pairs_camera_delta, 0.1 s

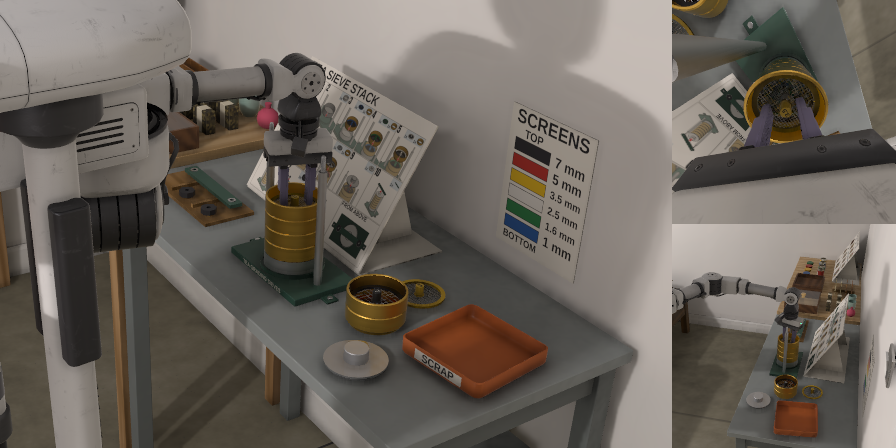R -70 -46 1854, -5 89 46, -96 8 -26, 33. Base. Camera 959, 5 -89 -46

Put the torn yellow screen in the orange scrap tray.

position x=+0 y=+0 z=+0 grip=-25 | base forward=+0 left=+0 turn_left=+0.0
